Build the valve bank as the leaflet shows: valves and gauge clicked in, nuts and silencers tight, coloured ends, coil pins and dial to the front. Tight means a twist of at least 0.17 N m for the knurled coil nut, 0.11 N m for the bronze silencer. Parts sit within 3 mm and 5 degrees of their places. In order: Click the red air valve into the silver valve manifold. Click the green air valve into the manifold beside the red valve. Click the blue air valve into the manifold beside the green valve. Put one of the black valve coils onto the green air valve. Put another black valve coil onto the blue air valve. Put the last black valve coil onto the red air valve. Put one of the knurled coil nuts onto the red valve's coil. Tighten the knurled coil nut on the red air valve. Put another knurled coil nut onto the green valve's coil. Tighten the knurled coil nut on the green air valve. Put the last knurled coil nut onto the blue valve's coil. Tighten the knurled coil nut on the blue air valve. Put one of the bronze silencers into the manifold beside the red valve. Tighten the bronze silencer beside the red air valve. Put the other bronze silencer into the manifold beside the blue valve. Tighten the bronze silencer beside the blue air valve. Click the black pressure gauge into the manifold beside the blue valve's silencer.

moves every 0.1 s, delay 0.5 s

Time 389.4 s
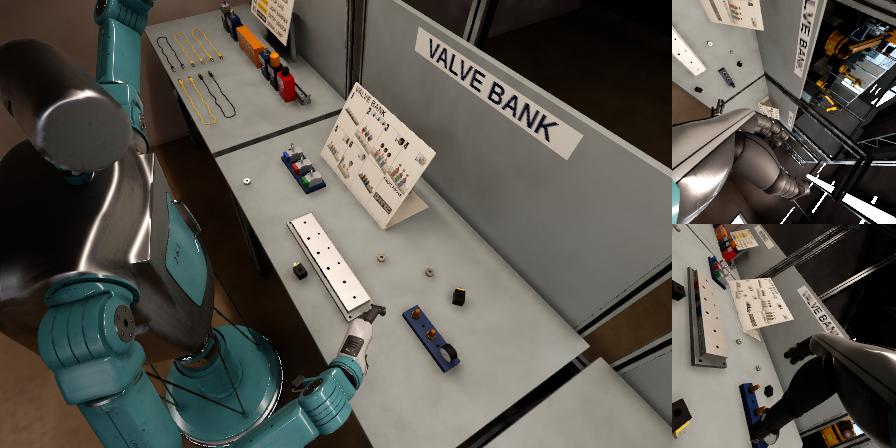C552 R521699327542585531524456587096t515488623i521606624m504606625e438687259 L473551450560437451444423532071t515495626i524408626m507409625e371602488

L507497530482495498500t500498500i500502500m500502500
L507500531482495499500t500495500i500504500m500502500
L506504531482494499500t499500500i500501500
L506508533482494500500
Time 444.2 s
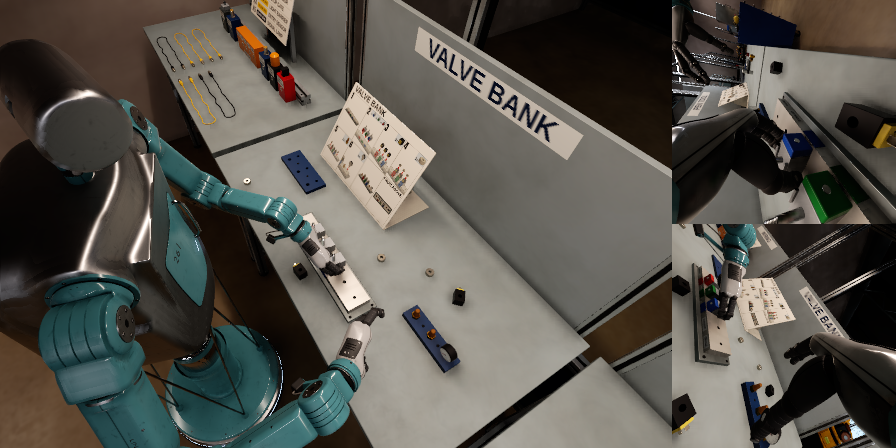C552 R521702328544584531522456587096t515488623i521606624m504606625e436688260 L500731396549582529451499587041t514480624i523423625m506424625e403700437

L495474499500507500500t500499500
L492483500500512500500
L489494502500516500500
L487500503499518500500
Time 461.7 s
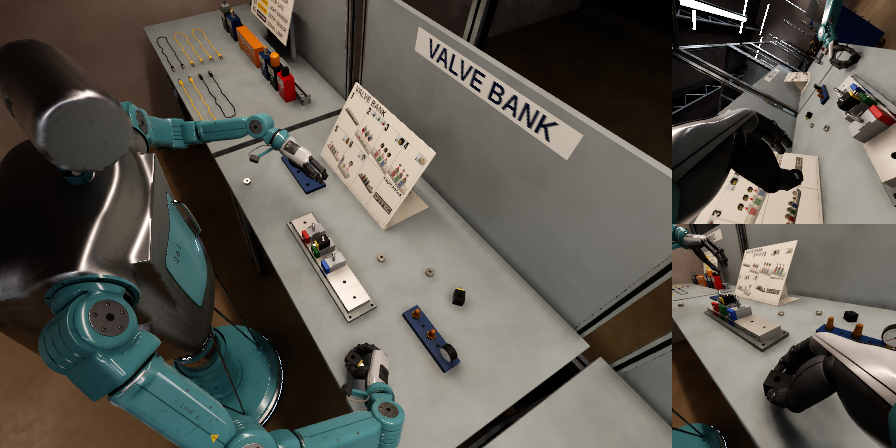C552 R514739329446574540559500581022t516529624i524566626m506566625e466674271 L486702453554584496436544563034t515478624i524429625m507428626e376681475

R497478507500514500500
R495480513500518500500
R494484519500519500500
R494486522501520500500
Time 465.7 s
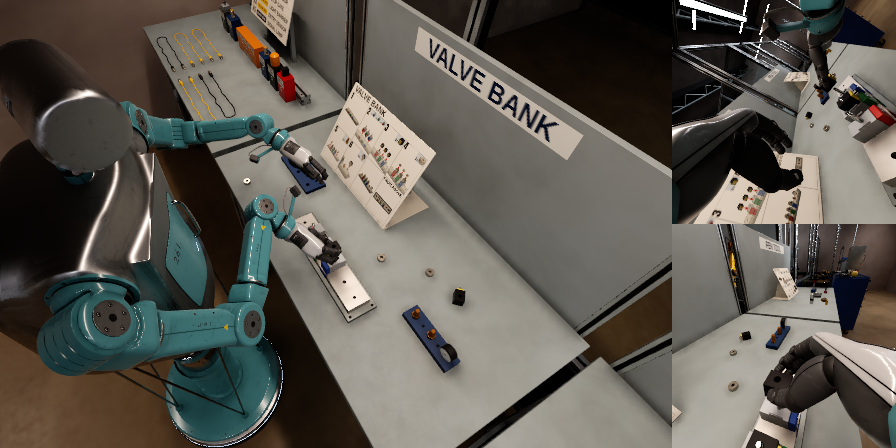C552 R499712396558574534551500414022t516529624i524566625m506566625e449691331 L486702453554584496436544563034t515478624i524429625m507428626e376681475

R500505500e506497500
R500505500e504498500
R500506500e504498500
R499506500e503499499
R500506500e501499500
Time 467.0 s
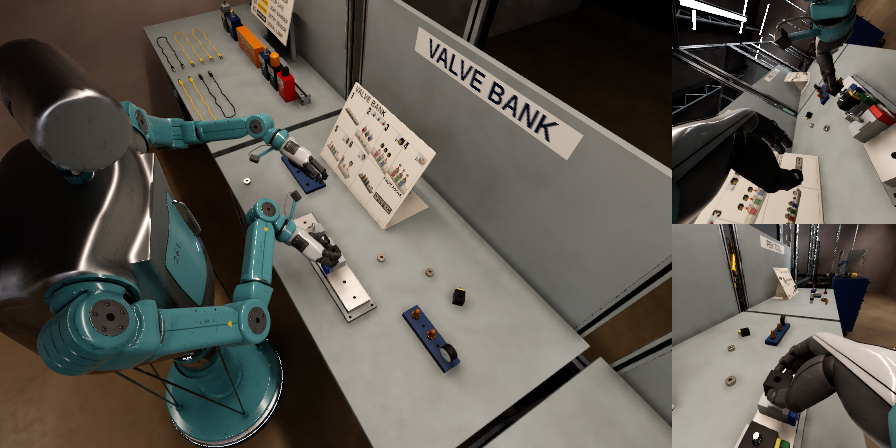C552 R499718396558575532551498414022t516529624i524566625m506566625e452689331 L486702453554584496436544563034t515478624i524429625m507428626e376681475

R500505500e503498500
R500506500e503498501
R500506500e503498501
Re502499501
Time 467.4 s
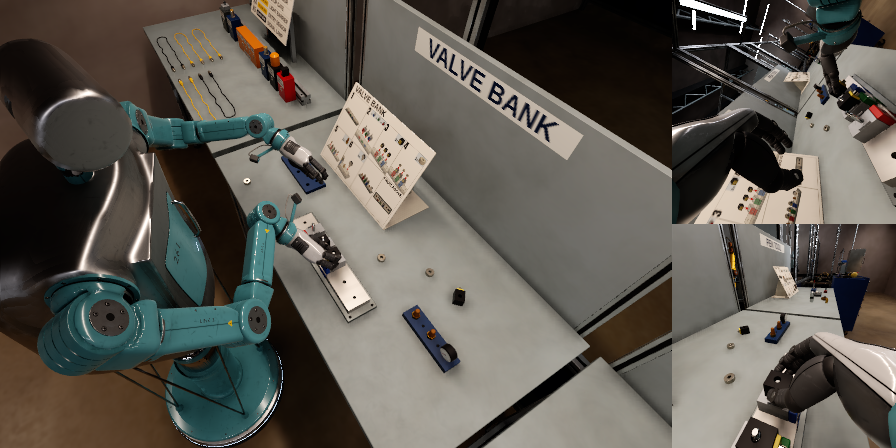C552 R499720396558575532551498414022t516529624i524566625m506566625e453688331 L486702453554584496436544563034t515478624i524429625m507428626e376681475

hold
hold
Rt501512497i499494498m500494498
R500499500t500501500i500499500m500499500e505497501
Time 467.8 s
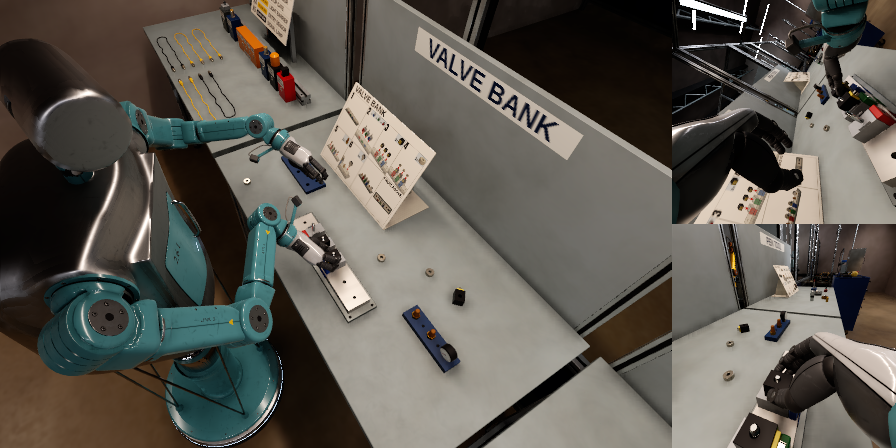C552 R499723396558575532551498414022t516529624i524566625m506566625e454688331 L486702453554584496436544563034t515478624i524429625m507428626e376681475

Rt500499500i500501500m500501500e507495501
R500499500t500499500i500502500m500502500
R500499500t500499500i500503500m500502500
Rt500498500i500503500m500503500
Rt500495500i500505500m500504500
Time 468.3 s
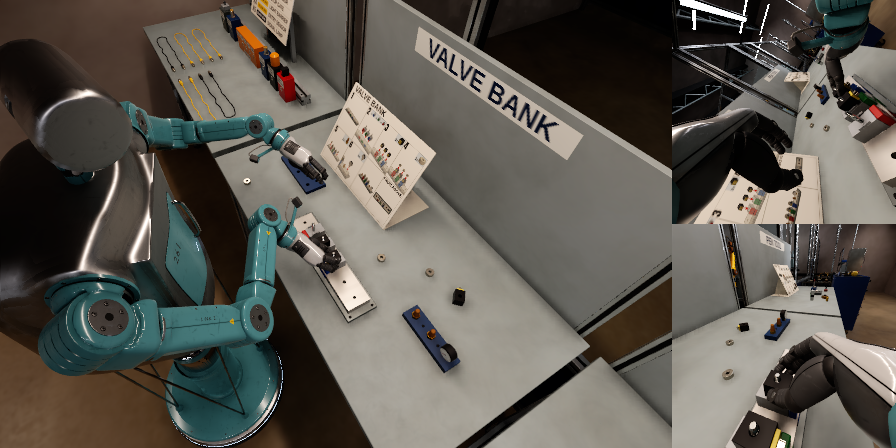C552 R499723396558575532551498414023t515528624i524566625m506566625e455687331 L486702453554584496436544563034t515478624i524429625m507428626e376681475

Ri500502500
Rt500497500
hold
R499499500
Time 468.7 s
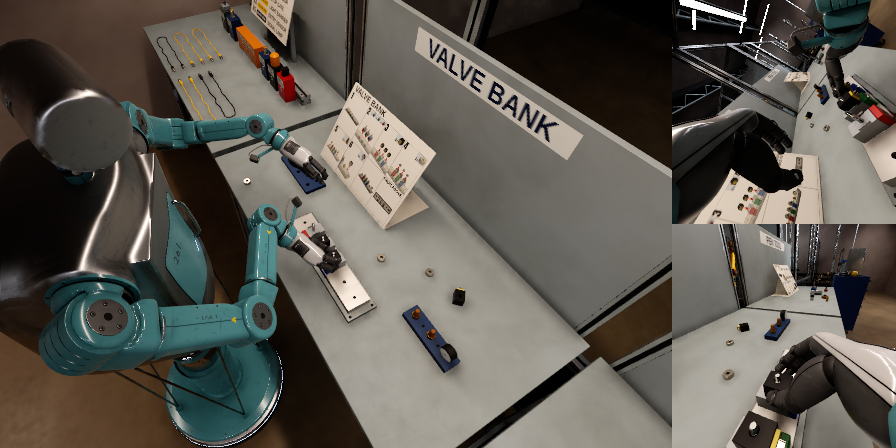C552 R499723396558575532551498414028t515526625i524569625m506568626e456686331 L486702453554584496436544563034t515478624i524429625m507428626e376681475

R498493499
R498485498
R501474496
R507467494e496504497
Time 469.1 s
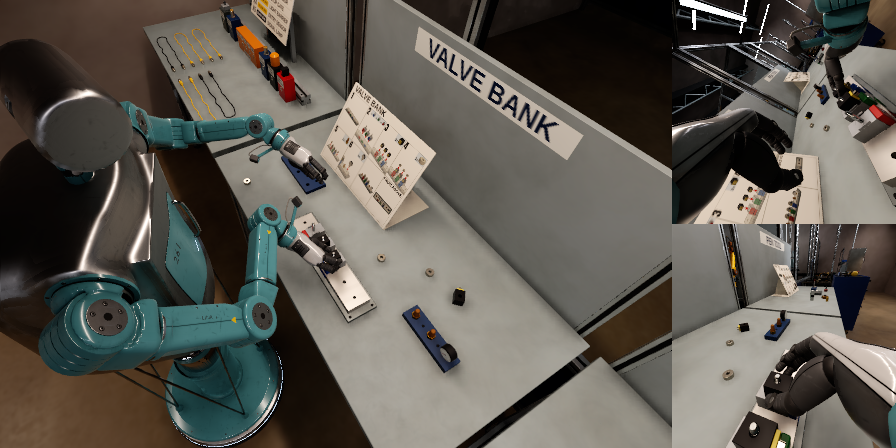C552 R499723396558575532551498414035t515522625i524572625m506572626e456686331 L486702453554584496436544563034t515478624i524429625m507428626e376681475

R521471487e502503491
R533479480e513497485
R540484479
R537488481
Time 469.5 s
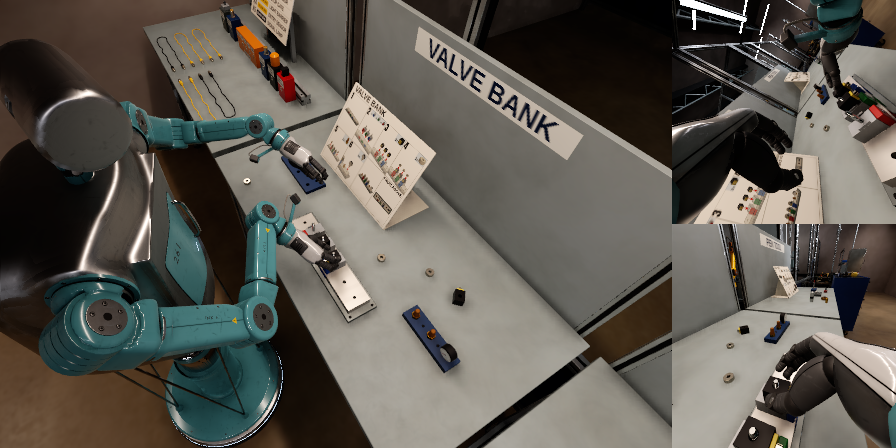C552 R498716395558575533551498414035t515522625i524571625m506572626e458686330 L486702453554584496436544563034t515478624i524429625m507428626e376681475

R525497487
R512505493
R505506497
hold
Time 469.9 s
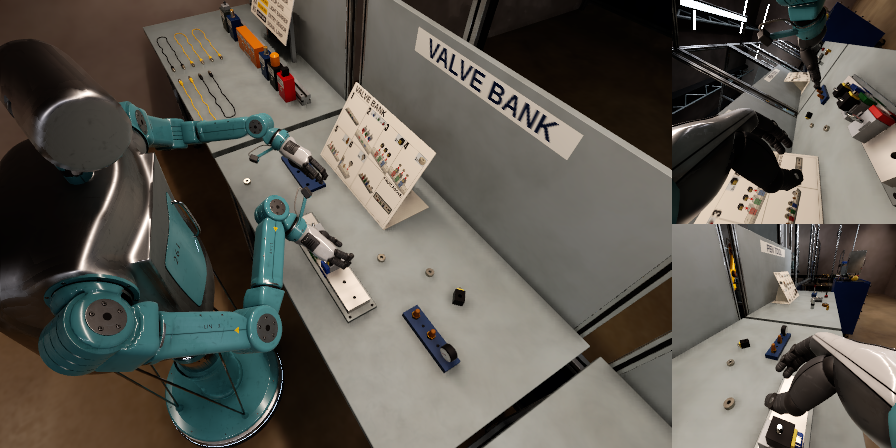C552 R508707389558575532551498414035t515522625i524571625m506572626e459686327 L486702453554584495436544563034t515478624i524429625m507428626e376681475

hold
hold
B500499503
B502497510
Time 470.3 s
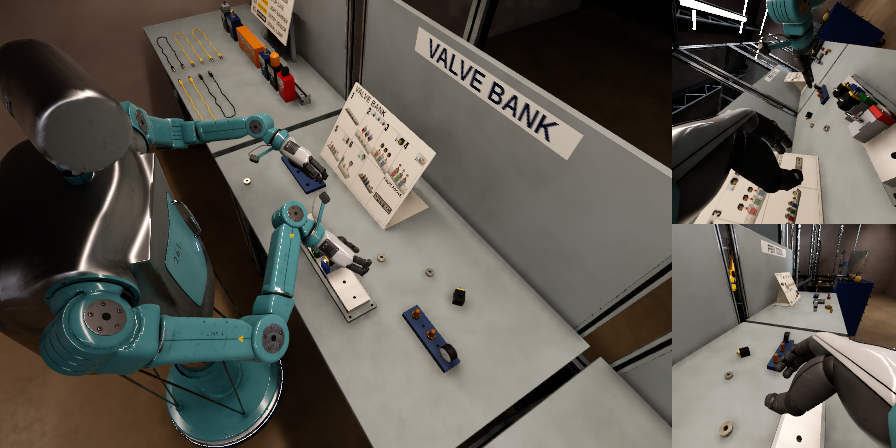C552 R518706384558575532551498414035t515522625i524571625m506572626e463684321 L486702453554584496436544563034t515478624i524429625m507428626e376681475

B504494521
B505490533
B507487544
B509485553
B510483560
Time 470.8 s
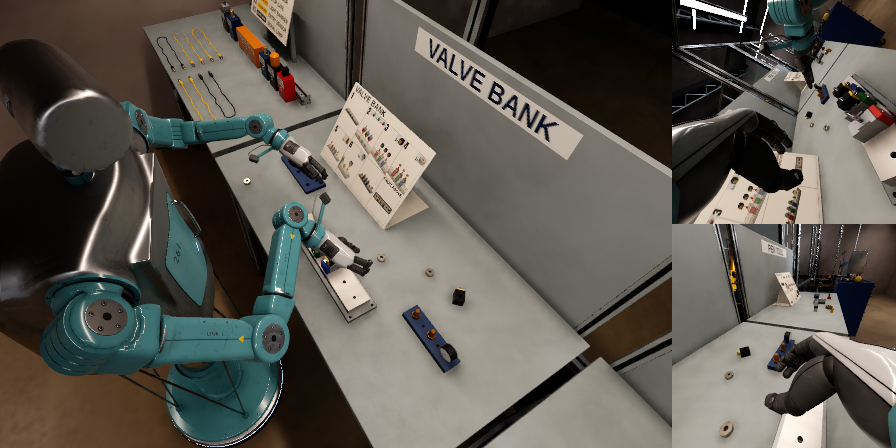C552 R518706386558575533552498414035t515522625i524571625m506572626e464684322 L485702453554584496435544562034t515478624i524429625m507428626e375681474

B511480566
B512479572
L500500499 B513478575
R500500500 B513478577
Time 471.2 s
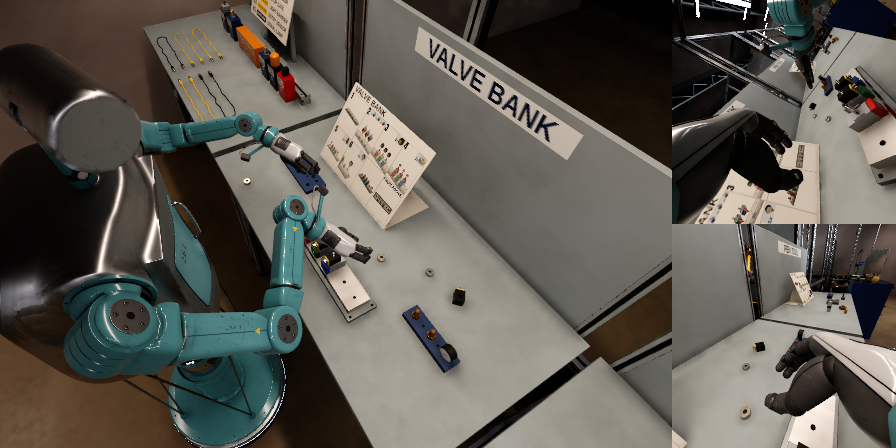C552 R518706396554575539561498420035t515522625i524571625m506572626e470684326 L478701460554584502429544555034t515478624i524429625m507428626e368681470

B513478576
B512479574
B512480571
B511481566
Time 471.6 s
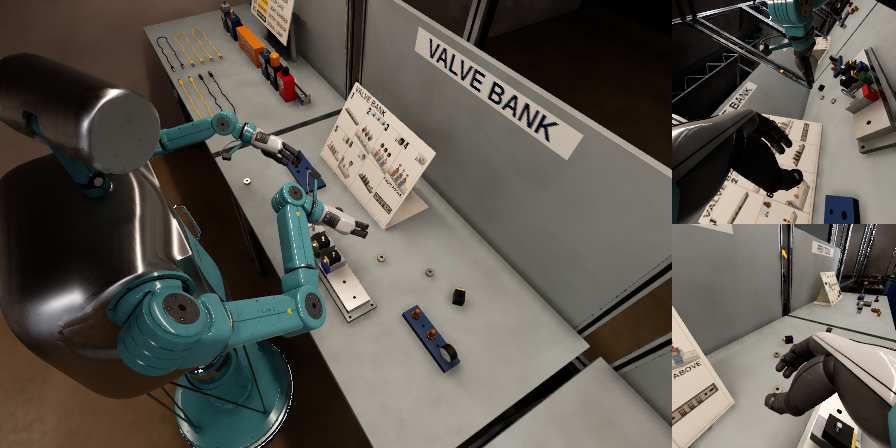C552 R515706415544575549576498435035t515522625i524571625m506572626e482684337 L462701469552584513419544539034t515478624i524429625m507428626e353681457

B510483559
B508486551
B507488542
B505491531
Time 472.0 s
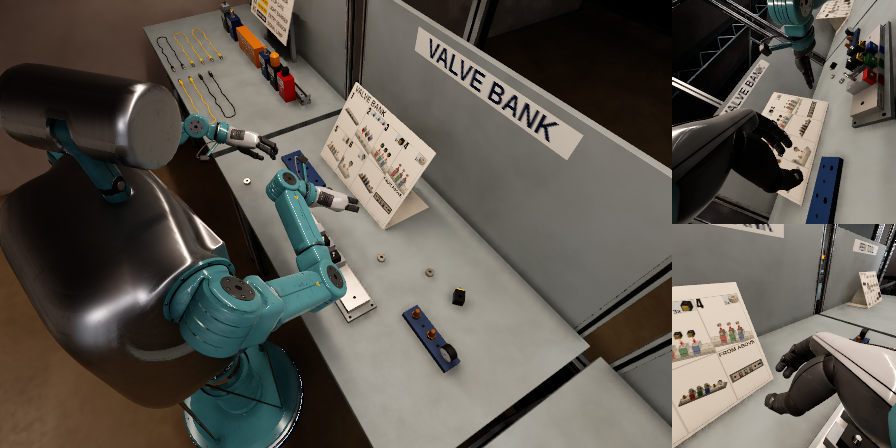C552 R505706438530575559590498457035t515522625i524571625m506572626e495684355 L441702477547584526412544517034t515478624i524429625m507428626e337681434

B503494520
B501497509
hold
hold
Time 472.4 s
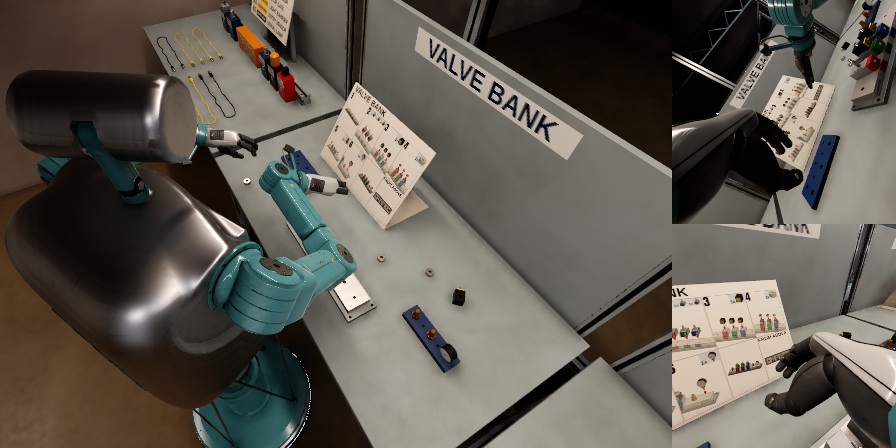C552 R496706451520575563596498472035t515522625i524571625m506572626e500684368 L426702479542584533410544502034t515478624i524429625m507428626e331681419

hold
hold
R500492500499500500500
R503485498497500501500
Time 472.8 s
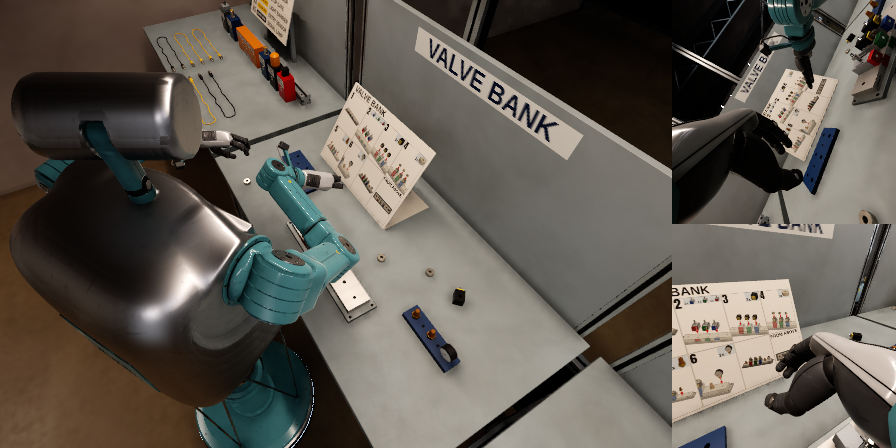C552 R494706453518575564597498475035t515522625i524571625m506572626e500684370 L423702479541584535410544499034t515478624i524429625m507428626e330681416

R517491491493500502500
R533502482489501503500
R541511477487501504500e528500483
R542516475486500504500e529499481
R542518475486500504500e526499480
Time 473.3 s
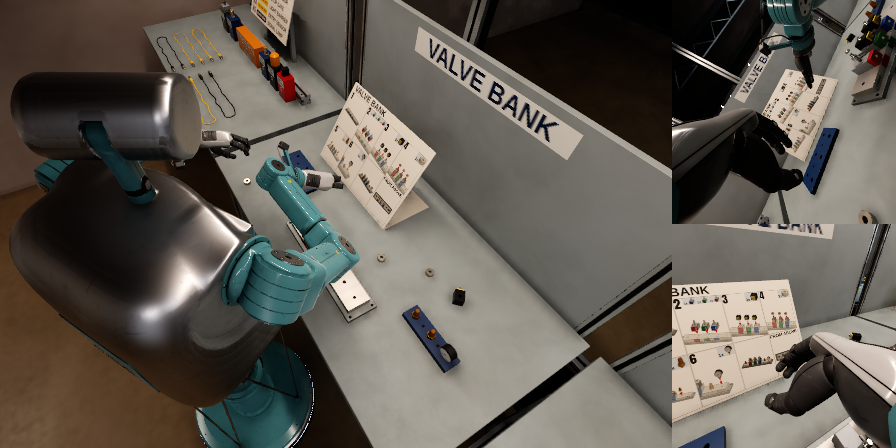C552 R494704453518575563597498475035t515522625i524571625m506572626e501683371 L423702479541584535410544499034t515478624i524429625m507428626e330681416

R542519476486501504500i500501500e523499480
R541520475486501504500e522498481
R541519474486500504500e521497481
R541517474487500504500e520495482
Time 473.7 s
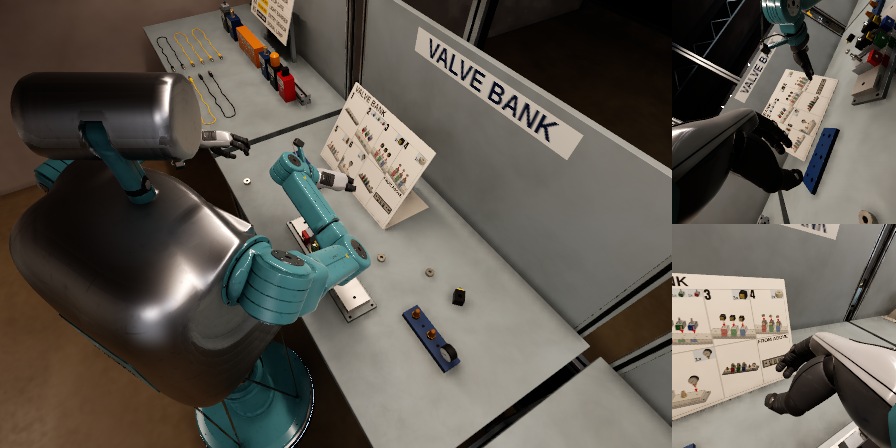C552 R506705446515584552597499475035t515522625i524571625m506572626e509683367 L423702479541584535410544499034t515478624i524429625m507428626e330681416

R541516473487501504500t500499500
R541515471486501503500
R541514470486500504500m500501500
R540512469486500504500
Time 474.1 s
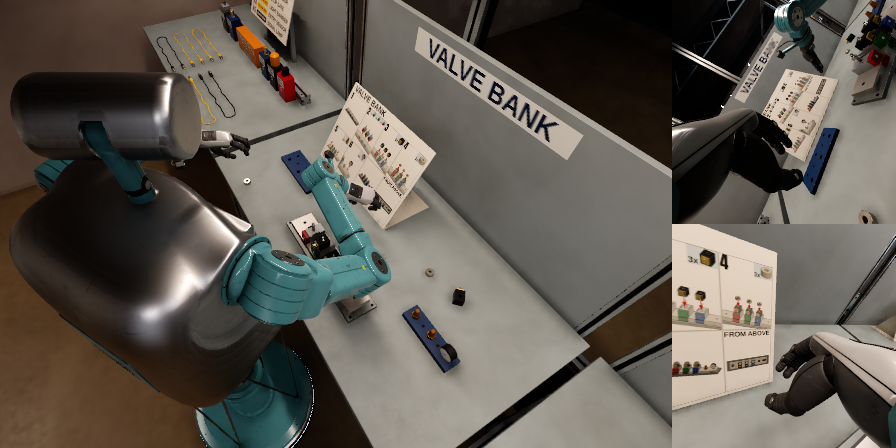C552 R523714435510594534597499475036t515522625i524572625m506572626e519683359 L423702479541584535410544499034t515478624i524429625m507428626e330681416

R539510468486500504500i500501500e517489486
R538509467487500504500
R539508467487501504500
R538506466486501504500
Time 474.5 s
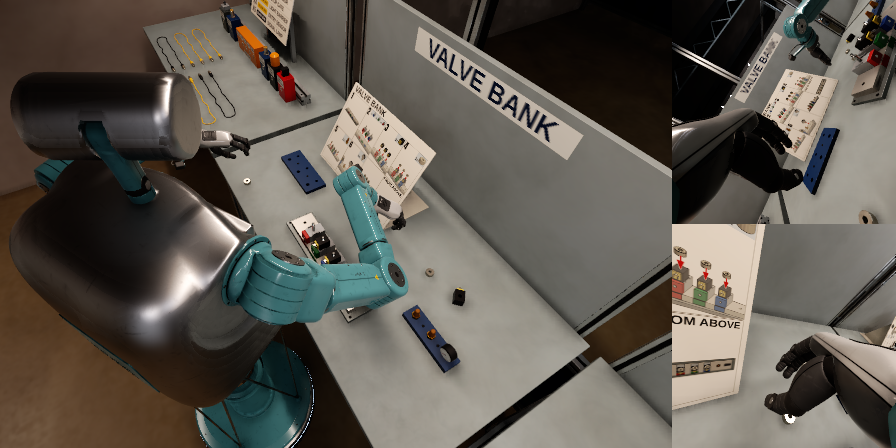C552 R543722421504599511597499474037t515521625i524572625m506572626e529680349 L423702479541584535410544499034t515478624i524429625m507428626e330681416

R537504465486500504500t500499500m500501500
R537504464487500503500
R537505464487500503500
R536505465487500504500
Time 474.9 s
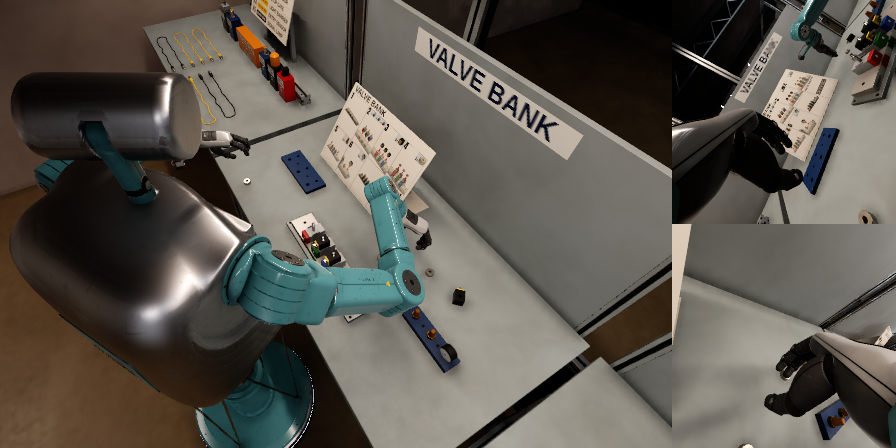C552 R560726407498600491597500474038t515521625i524573625m506573626e535676344 L423702479541584535410544499034t515478624i524429625m507428626e330681416

R533504468488500503500
R525503475491500502500
R517502483495500501500
R509501492
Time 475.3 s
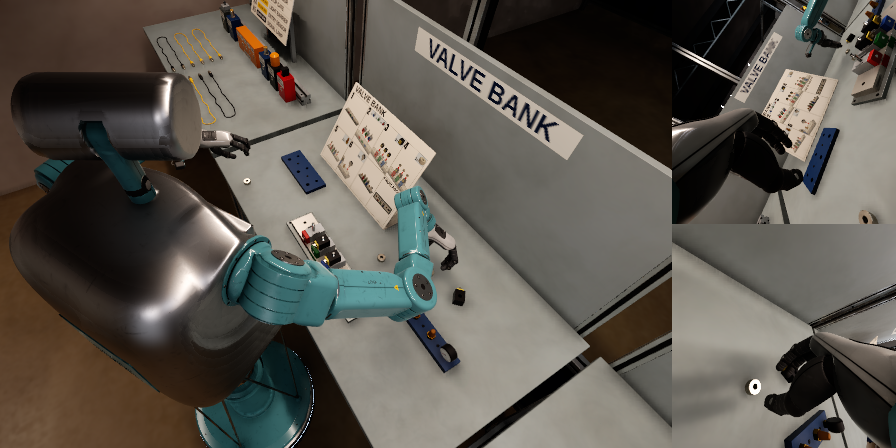C552 R576728391492596471597500474039t515520625i524573625m506574626e539672340 L423702479541584535410544499034t515478624i524429625m507428626e330681416

Re502496499
hold
hold
R499503499
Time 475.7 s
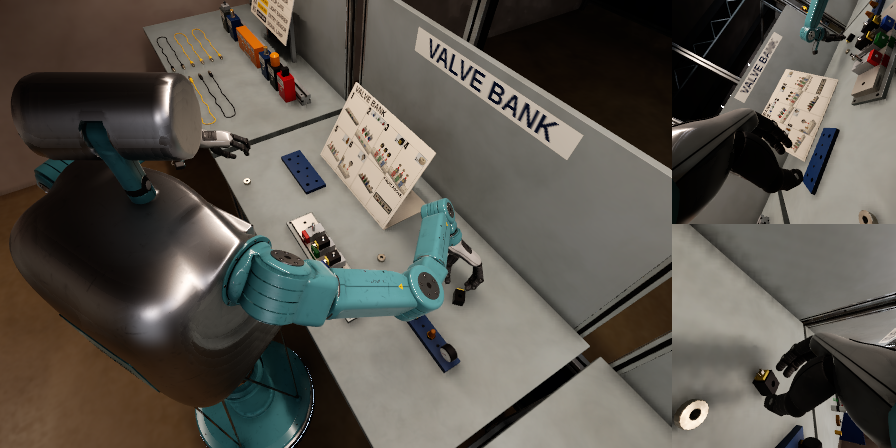C552 R588730379488590458596500474039t515520625i524573625m506574626e541670340 L423702479541584535410544499034t515478624i524429625m507428626e330681416

R499506498
R499511497
R499515496
R499515496
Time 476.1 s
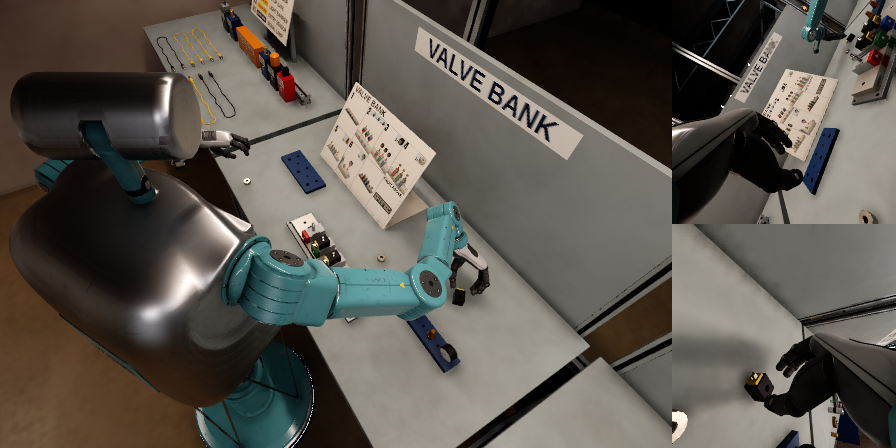C552 R590730377488589456596500474039t515520625i524573625m506574626e542668340 L423702479541584535410544499034t515478624i524429625m507428626e330681416

R499512497t500504500i500497500m500496500
R499508498t500506500i500495500m500494500
R499505498i500495500m500494500
Rt500505500i500495500m500494499
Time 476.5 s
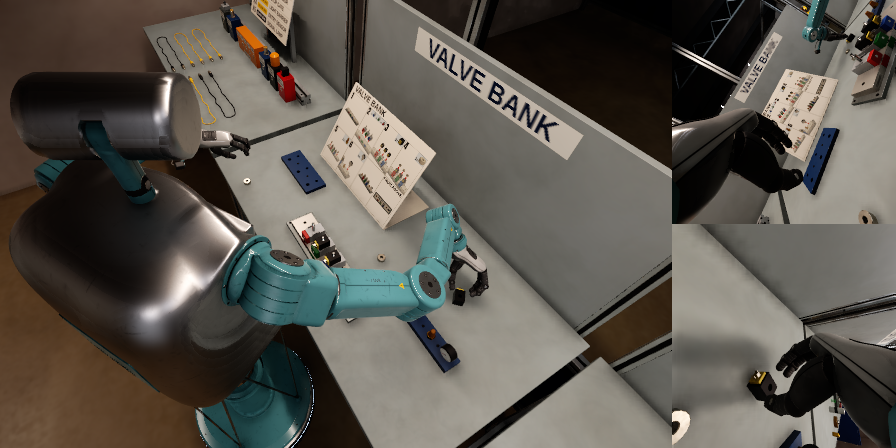C552 R590733376488589456596500474039t515520625i524573625m506574626e541670340 L423702479541584535410544499034t515478624i524429625m507428626e330681416

Rt500505500i500495500m500494499
Rt500505500i500495500m500494500
Rt500502500i500499500m500499500
Rt501511497i499496499m500496498
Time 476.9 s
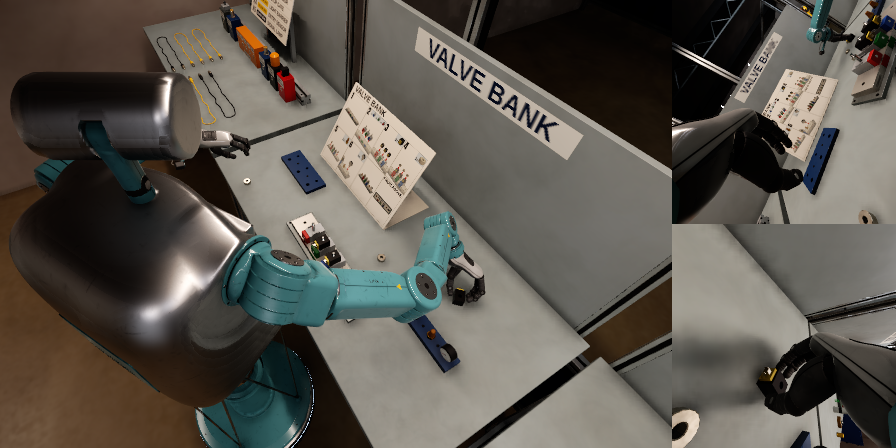C552 R589738375488589456596500474031t515524625i524570625m506570626e540671340 L423702479541584535410544499034t515478624i524429625m507428626e330681416

Rt502520494i499493498m499492496
Rt503525491i498489496m499488495
R496494501500499500500t502523492
R490489503500497500500t502524492i498487496m500487495
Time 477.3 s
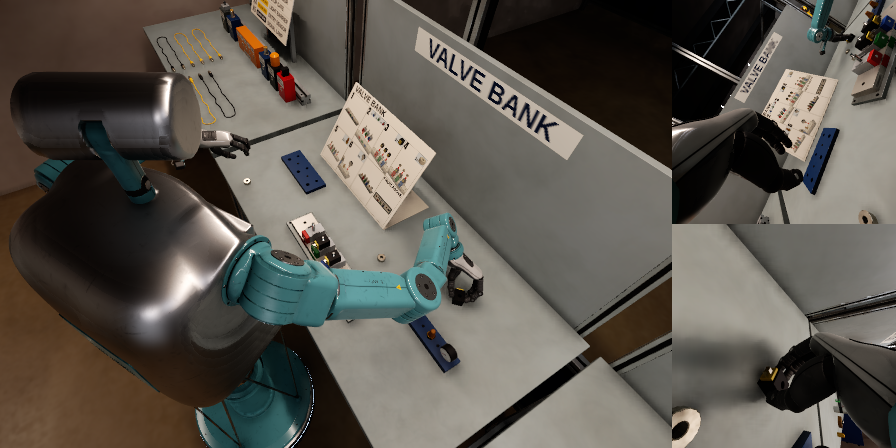C552 R589738375488589456596500474025t515526625i524566626m507566626e540671340 L423702479541584535410544499034t515478624i524429625m507428626e330681416

R480487506500491500500
R471489510500486500500
R467491510499483500500
R467492511499481500500
